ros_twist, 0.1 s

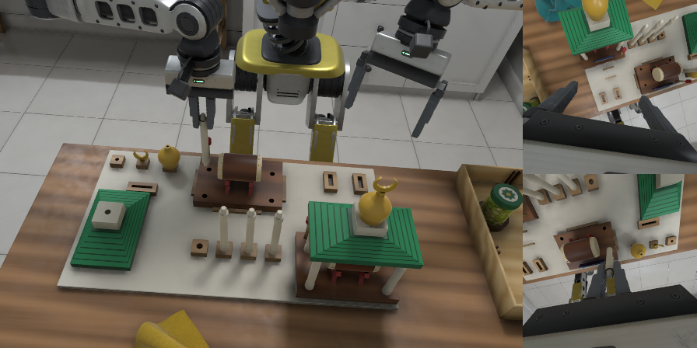R 359 -177 182, 0 0 -100, 0 -100 0, 15. L 395 129 258, 30 -18 -94, -50 -87 0, 110. Base. Camera 925 -79 701, -65 2 -76, -4 100 6

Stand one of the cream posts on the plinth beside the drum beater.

right_twist: {linear: {x: -0.045, y: 0.007, z: -0.036}, angular: {x: 0.00, y: 0.00, z: 0.00}}
right_gripper: {position: 0.000}
left_twist: {linear: {x: 0.000, y: 0.000, z: 0.000}, angular: {x: 0.00, y: 0.00, z: 0.00}}
left_gripper: {position: 0.110}
cmd_vel: {linear: {x: 0.000, y: 0.000}, angular: {z: 0.00}}
